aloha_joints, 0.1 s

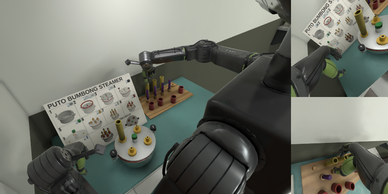R joints 85 19 -93 68 50 -90 100, 634 -167 962, 0 0 -100, 65 -76 0, 44, tips 15 17 124, 24 76 125, 6 76 125, -10 40 66, -21 39 59. L joints 9 25 33 127 50 -112 -22, 369 369 972, 0 0 -100, -93 36 0, 41, tips 15 -19 124, 23 -75 125, 6 -75 125, -10 -40 66, -22 -39 60. Torso joints 459. Base. Camera 11 356 1470, 61 -49 -62, -66 -75 -6
[0.149, 0.431, 0.580, 2.208, 0.865, -1.947, -0.377, 0.42, 0.015, -0.019, 0.124, 0.023, -0.075, 0.125, 0.006, -0.075, 0.125, -0.010, -0.040, 0.066, -0.022, -0.039, 0.060, 1.480, 0.335, -1.615, 1.183, 0.880, -1.575, 1.750, 0.46, 0.015, 0.017, 0.124, 0.024, 0.076, 0.125, 0.006, 0.076, 0.125, -0.010, 0.040, 0.066, -0.021, 0.039, 0.059, 0.459, 0.000, 0.000, 0.000]

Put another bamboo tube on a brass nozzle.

[0.149, 0.431, 0.580, 2.208, 0.865, -1.947, -0.377, 0.42, 0.015, -0.019, 0.124, 0.023, -0.074, 0.125, 0.006, -0.075, 0.125, -0.010, -0.040, 0.066, -0.021, -0.039, 0.060, 1.474, 0.331, -1.616, 1.169, 0.875, -1.564, 1.747, 0.40, 0.015, 0.019, 0.124, 0.024, 0.074, 0.125, 0.006, 0.075, 0.125, -0.010, 0.040, 0.066, -0.021, 0.039, 0.059, 0.459, 0.000, 0.000, 0.000]
